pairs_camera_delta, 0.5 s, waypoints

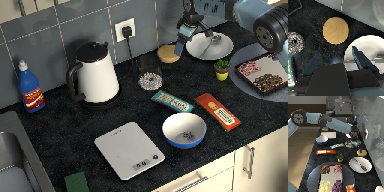R 160 -207 1944, -16 61 78, 48 -64 60, 94. Camera 1245, -8 -74 -67

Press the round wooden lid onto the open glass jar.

position x=-28 y=+15 z=+8 rotation rx=+3.5 ry=+21.0 rz=+23.7
